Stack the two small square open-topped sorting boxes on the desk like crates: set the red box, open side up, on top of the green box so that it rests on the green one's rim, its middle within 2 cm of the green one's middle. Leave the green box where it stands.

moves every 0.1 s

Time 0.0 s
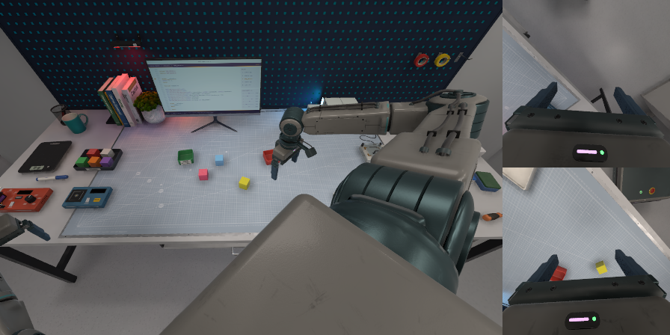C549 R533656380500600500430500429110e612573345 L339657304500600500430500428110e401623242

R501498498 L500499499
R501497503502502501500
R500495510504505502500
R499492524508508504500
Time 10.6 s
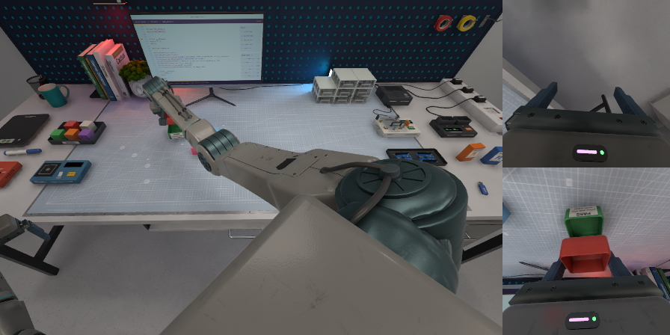C549 R417642444490584553402501481074e482600346 L339658304500600500430500428110e402624242

R501519494
R501520496
R501518497
R501514498
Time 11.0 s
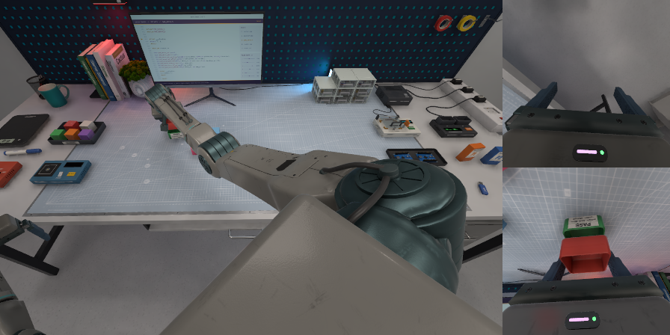C550 R417648443490585552402500482074e482601346 L339658304500600500430500428110e402624242

R501509498
R501506498
hold
hold
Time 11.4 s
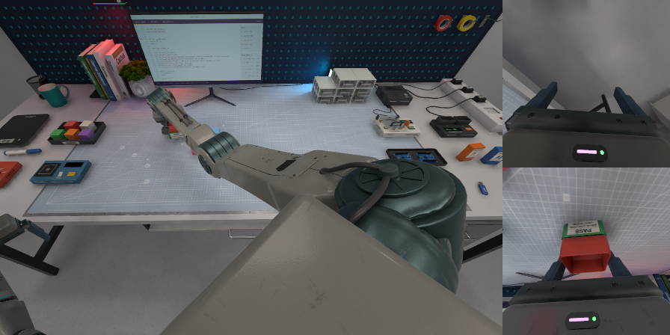C550 R417651443490585552402500482074e482601346 L339657304500600500430500428110e402624242

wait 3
R501499499
hold
R501500499
hold
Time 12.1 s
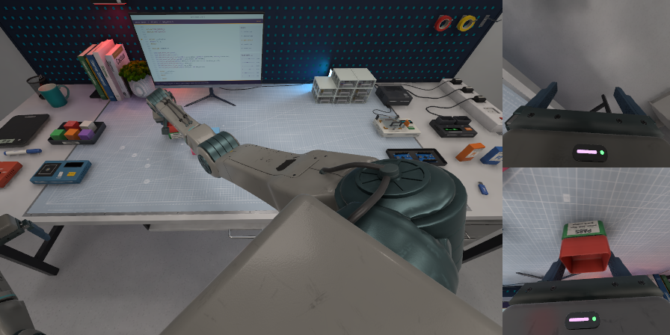C549 R417651443490585552402500482074e482601346 L339657304500600500430500428110e402624242

hold
R501500499500500500536
hold
hold
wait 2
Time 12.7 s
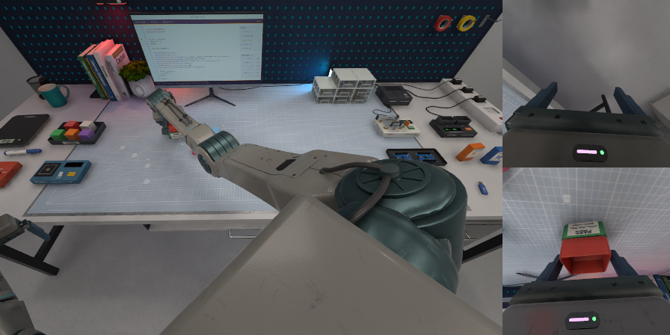C549 R417652443491585552402500482099e482600346 L339658304500600500430500428110e402624242

hold
R502495498
R502488498
R502478498
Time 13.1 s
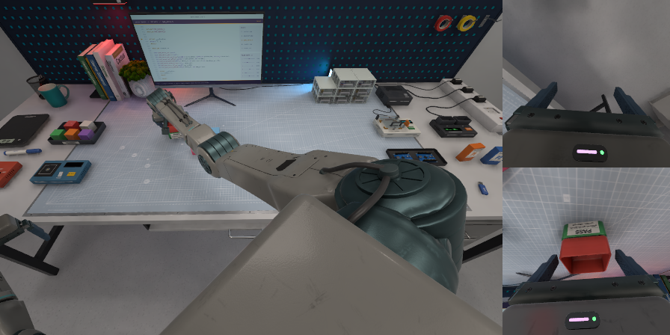C549 R417651443490585552402500482110e482601346 L339657304500600500430500428110e402624242

R502462497
R504448494
R510443486
R517446479
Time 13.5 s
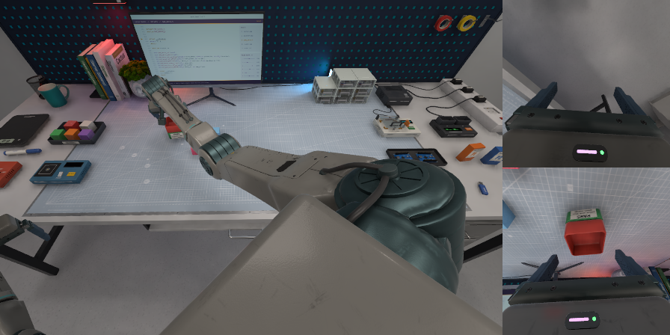C550 R418638442490585552402500482110e483603345 L339658304500600500430500428110e402624242

R518460477
R516473481
R510486488
R505493494
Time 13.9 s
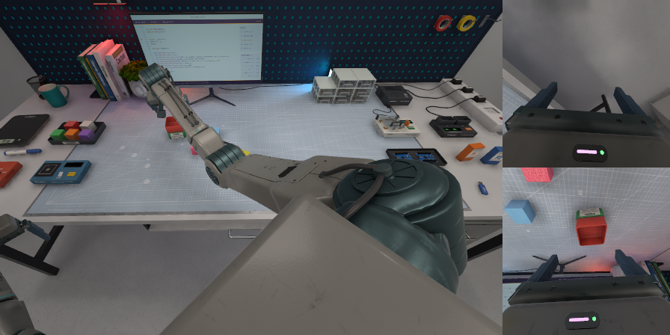C549 R423627436490585552402500482110e486609343 L339657304500600500430500428110e402624242

hold
hold
hold
hold
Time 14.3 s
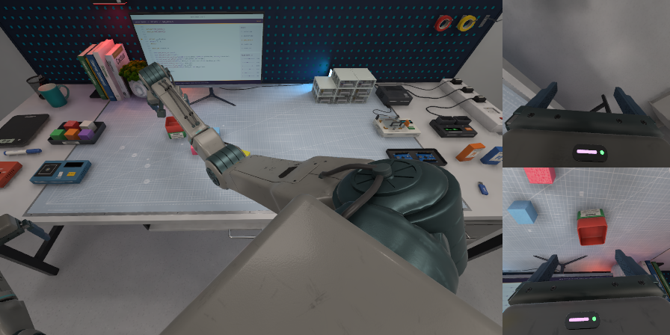C549 R423627435490585552402500482110e486609343 L339658304500600500430500428110e402623242

hold
hold
hold
hold
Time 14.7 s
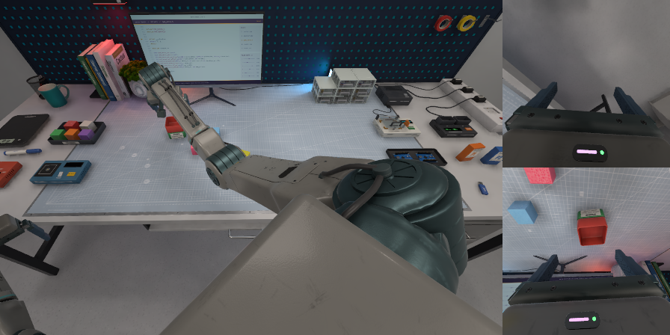C549 R423627435490585552402500482110e486609343 L339658304500600500430500428110e402624242

done
